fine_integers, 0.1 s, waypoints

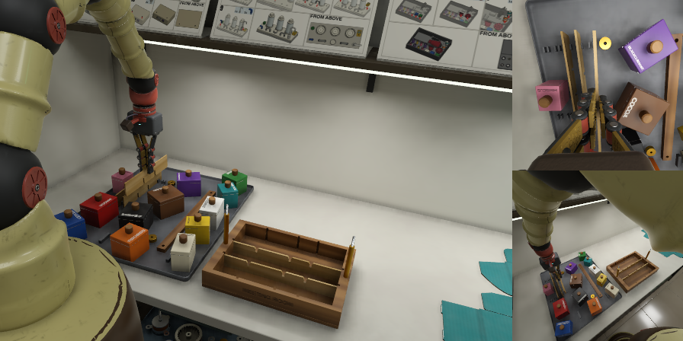R 528 460 971, 1 2 -100, 40 -92 -1, 3. Base. Camera -55 -549 1545, 65 61 -45, 71 -70 6
52756,46046,97142,-30610,-6404,-134,308,0,0,0

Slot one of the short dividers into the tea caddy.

50150,42893,99994,-31052,-4294,-34,37,5,-4,0
